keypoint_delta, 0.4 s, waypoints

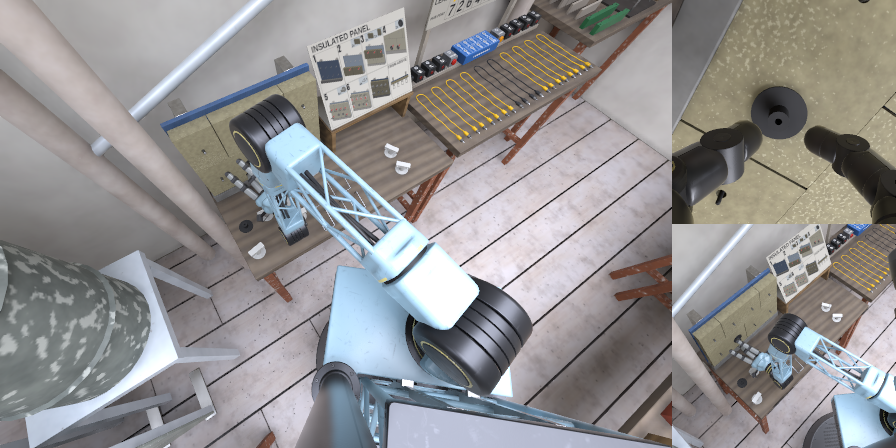R -299 892 611, -55 2 83, -44 -86 -27, 30, tips 0 -28 176, 30 125 157, 0 25 178, -30 122 160. Base. Camera 1015, 0 91 42, 100 0 0

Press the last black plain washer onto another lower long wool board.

R490450455530597464506621487t500500500i500500500m500500500r500503497 B500500500
